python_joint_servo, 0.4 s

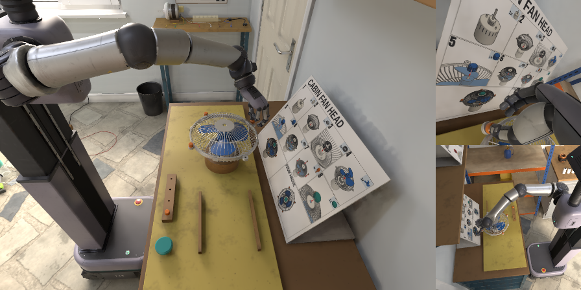R joints 106 1 45 55 93 71 -76, 645 -53 155, 0 1 -100, 63 -77 0, 23, tips 14 22 104, 20 58 105, 5 57 106, -8 34 55. Torso joints 846. Base. Camera 484 -657 630, 4 72 -69, 100 -5 1
arm.servo_j([1.853, 0.014, 0.788, 0.957, 1.619, 1.240, -1.330])
arm.gripper.move(0.023)
arm.move_thumb(0.014, 0.022, 0.104)
arm.move_index(0.020, 0.058, 0.105)
arm.move_middle(0.005, 0.057, 0.106)
arm.move_ring(-0.008, 0.034, 0.055)
torso.move(0.846)
base.move(0.000, 0.000, 0.000)

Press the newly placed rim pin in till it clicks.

arm.servo_j([1.858, 0.014, 0.786, 0.962, 1.620, 1.249, -1.334])
arm.gripper.move(0.025)
arm.move_thumb(0.009, 0.020, 0.104)
arm.move_middle(0.005, 0.058, 0.106)
